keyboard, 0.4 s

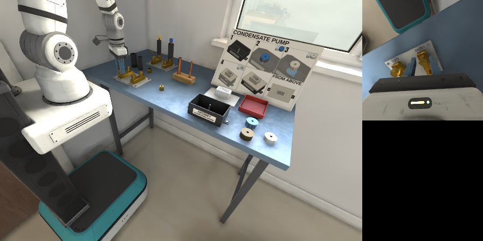R -281 374 816, 0 100 0, -61 0 79, 34. Camera 1222, 6 64 76, 100 -9 0

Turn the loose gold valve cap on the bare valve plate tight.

> q44
